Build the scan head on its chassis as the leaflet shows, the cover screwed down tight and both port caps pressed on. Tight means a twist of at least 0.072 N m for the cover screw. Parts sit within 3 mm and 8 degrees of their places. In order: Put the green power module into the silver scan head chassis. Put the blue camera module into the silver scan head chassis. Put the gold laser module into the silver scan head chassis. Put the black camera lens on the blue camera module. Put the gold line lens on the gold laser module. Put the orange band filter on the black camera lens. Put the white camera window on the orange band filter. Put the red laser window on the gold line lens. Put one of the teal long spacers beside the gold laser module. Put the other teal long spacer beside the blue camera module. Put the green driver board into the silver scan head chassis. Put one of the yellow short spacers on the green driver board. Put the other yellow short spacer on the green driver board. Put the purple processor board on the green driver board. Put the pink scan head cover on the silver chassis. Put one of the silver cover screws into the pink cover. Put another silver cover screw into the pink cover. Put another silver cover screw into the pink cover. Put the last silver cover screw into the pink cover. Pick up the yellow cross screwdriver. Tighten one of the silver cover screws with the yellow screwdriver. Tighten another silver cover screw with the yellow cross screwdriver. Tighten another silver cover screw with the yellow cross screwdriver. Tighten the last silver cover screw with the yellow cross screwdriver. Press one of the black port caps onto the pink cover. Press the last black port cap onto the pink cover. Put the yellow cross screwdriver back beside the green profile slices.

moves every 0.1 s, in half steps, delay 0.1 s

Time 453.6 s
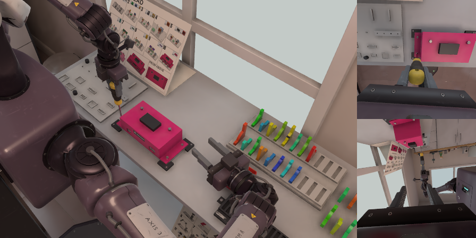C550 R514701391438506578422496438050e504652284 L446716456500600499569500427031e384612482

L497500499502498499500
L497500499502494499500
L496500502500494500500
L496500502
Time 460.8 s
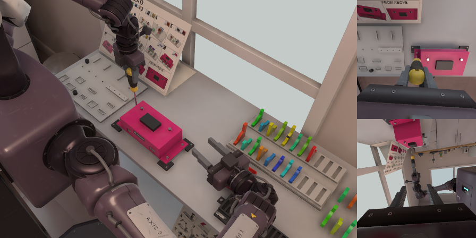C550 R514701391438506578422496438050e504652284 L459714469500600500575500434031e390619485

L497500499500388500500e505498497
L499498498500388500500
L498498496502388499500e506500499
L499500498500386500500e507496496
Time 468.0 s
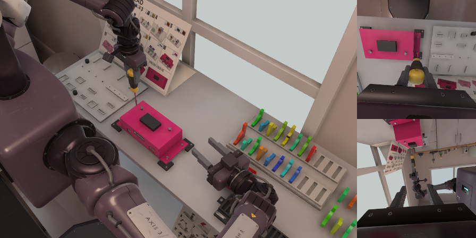C550 R514701391438506578422496438050e504652284 L460714469500600500430500571031e391624487

L497506499500548500500
L496502497500590500500e507484492
L495500496500610500500
L493500495500614500500e504478491
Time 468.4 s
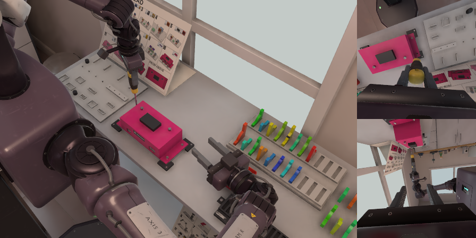C550 R514701391438506578422495438050e504652284 L460716469500600500469500595031e391623487

L494500497500614500500e504478491
L493500499500614500500
L493500499500614500500e505480488
L494500501500614500500
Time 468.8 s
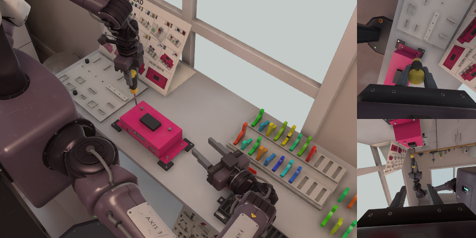C550 R514701391438506578422495438050e504652284 L459716469501600500552499585031e391619485

L494500501501612502500
L496500500501614502500e510478485
L495500503500614500500
L495500503500614500500e504496495
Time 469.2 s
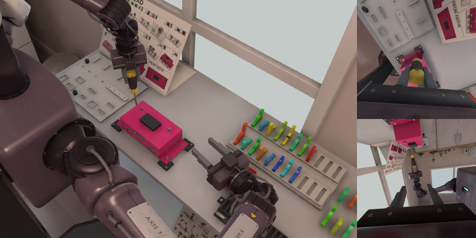C550 R514701391438506578422495438050e504652284 L459716469500600500599500515031e391614482

L496500502500614500500
L497500504500614500500e505506502
L497500504500614500500
L499500503500612500500e504506503
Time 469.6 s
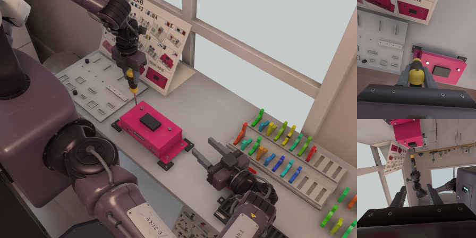C550 R514701391438506578422496438050e504652284 L458716470500600500576500435031e391613481

L498500501502614499500
L498500501502614499500e505504502
L500500500500614500500
L501500502500614500500e505506502
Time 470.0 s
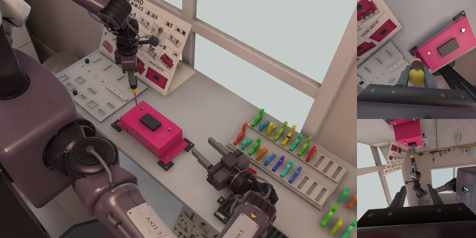C550 R514701391438506578422496438050e504652284 L459716470500600500500500400031e392613481

L500500500499614498500
L499498498499604498500e504500498
L497492499499560498500e500506504
L495484498499506498500e493510508
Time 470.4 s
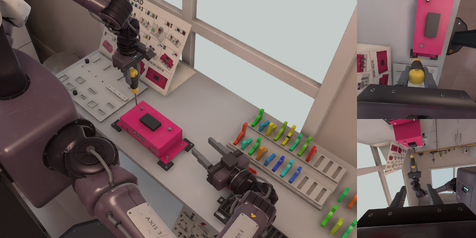C550 R514701391438506578422496438050e504652284 L459716470500600500429500430031e392613481

L495486498499448498500
L493494499500406500500
L496498500500390500500
L496498500500388500500e504516507
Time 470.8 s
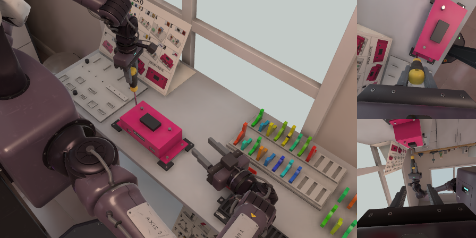C550 R514701391438506578422496438050e504652284 L459714470501600500468500405031e390616483

L495500498500388500500e504508503
L496500497500388500500
L496498497500388500500
L496498497500388500500e502518508
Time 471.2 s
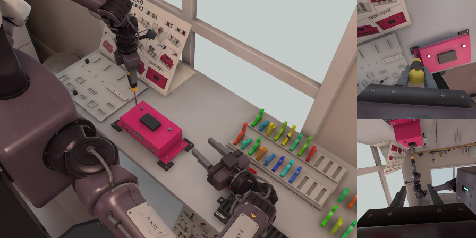C550 R514701391438506578422495438050e504652284 L459714470500600500550500414031e390619485

L496500497500388500500e504506503
L498500496500388500500e504500500
L498498496500388500500e505506502
L499498498500388500500e505496497
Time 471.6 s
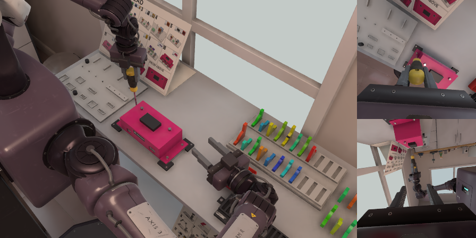C550 R514701391438506578422496438050e504652284 L459714469500600500598500481031e390621486

L497500499499388498500e504494495
L499500498499388498500
L497498499500388500500e506500499
L498498501498388501500e507494496
